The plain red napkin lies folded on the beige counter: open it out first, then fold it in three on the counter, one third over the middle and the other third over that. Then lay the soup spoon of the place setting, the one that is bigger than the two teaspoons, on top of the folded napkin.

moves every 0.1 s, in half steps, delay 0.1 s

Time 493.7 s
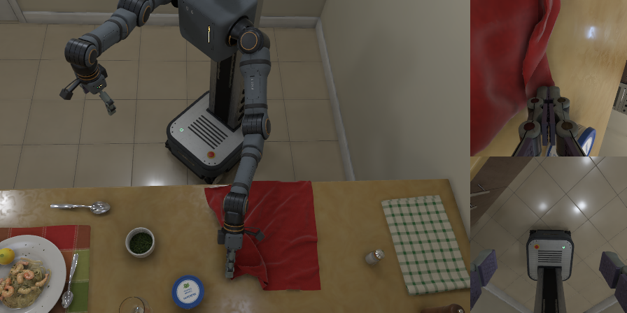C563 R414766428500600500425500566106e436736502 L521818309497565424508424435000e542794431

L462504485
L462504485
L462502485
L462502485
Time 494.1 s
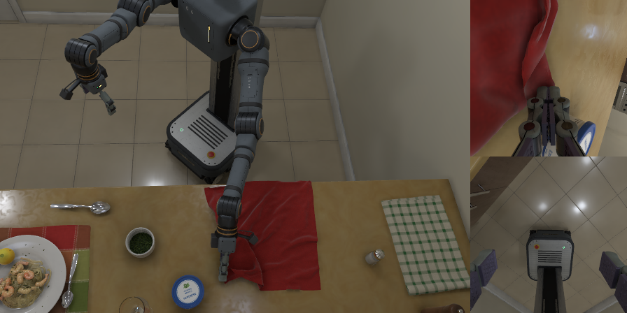C563 R414766428500600500425500566106e436736502 L516818306497565424508424435000e535790429

L465502486
L468502490500500500500
L474502493
L479502498e467418488
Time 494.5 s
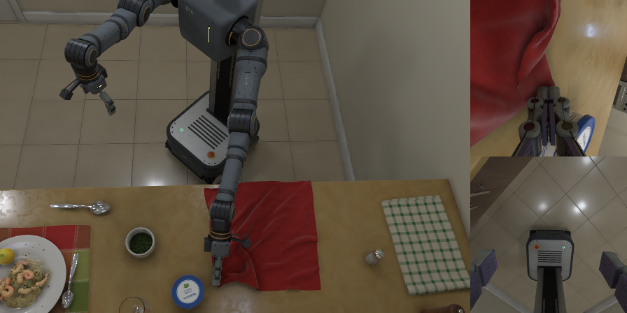C563 R414766428500600500425500566106e436736502 L511818303497565424508424435000e529781426

L484502503
hold
hold
hold
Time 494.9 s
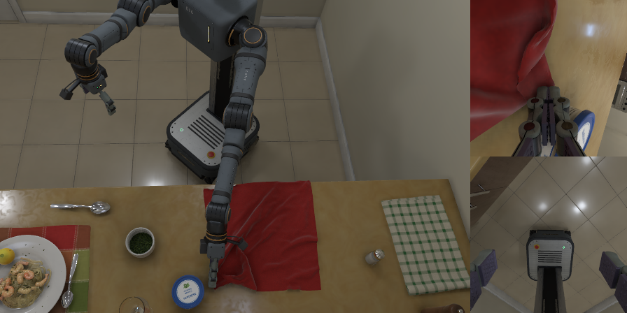C563 R414766428500600500425500566106e436736502 L508818301497564423508424436000e525772425

hold
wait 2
L500496508e502514502
L500488510e507534503
L502478512
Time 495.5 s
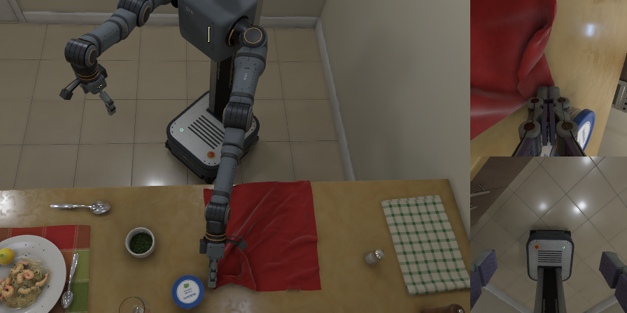C563 R414766428500600500425500566106e436736502 L508818301497564423508424436000e525771425

L503468518
L505458526
L507456535
L511456545
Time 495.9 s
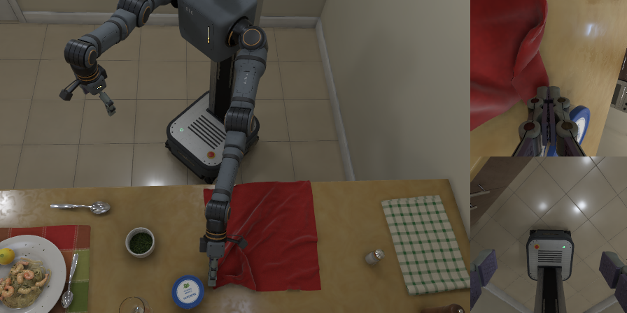C563 R414766428500600500425500566106e436736502 L508815302497565424508424435000e527780426

L514462552
L517468556
L519476555
L516482550
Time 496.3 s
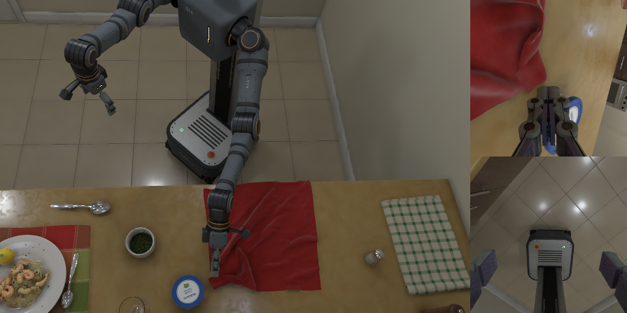C563 R414766428500600500425500566106e436736502 L510810309497564424508424435000e534791429

L512488540
L508492529
hold
hold
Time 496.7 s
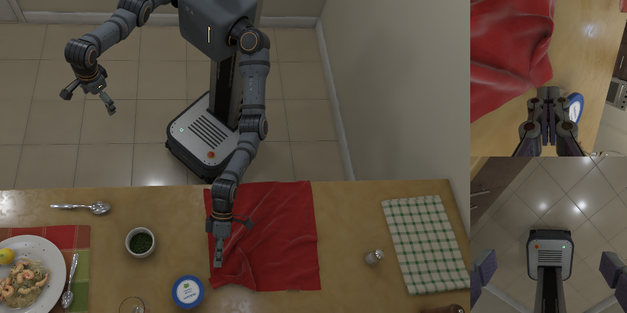C563 R414766428500600500425500566106e436736502 L512808315497564424508424436000e541796432

hold
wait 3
L503502504498500500500
L503508504
L505518505496500501500
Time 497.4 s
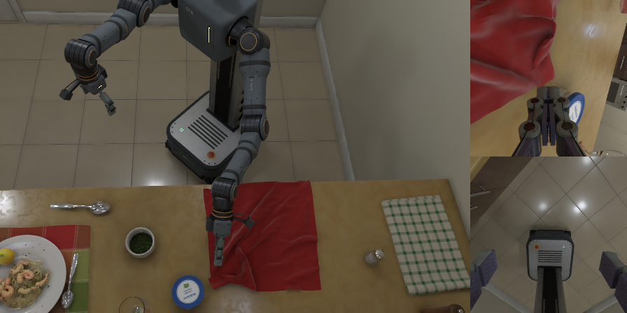C563 R414766428500600500425500566106e436736502 L512808316497565424508424435000e542797432

L505524505494500501500
L509530502493502503500
L510532498493502503500
L509534492493502503500
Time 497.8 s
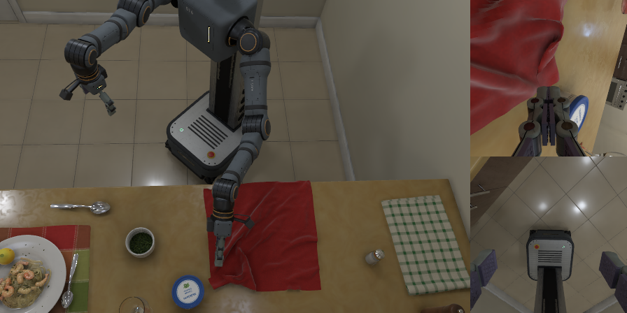C563 R414766428500600500425500566106e436736502 L513811316496563422509423437000e544799433

L507532484493502503500
L504526477491502504500
L502518469491502504500
L501508465491500504500
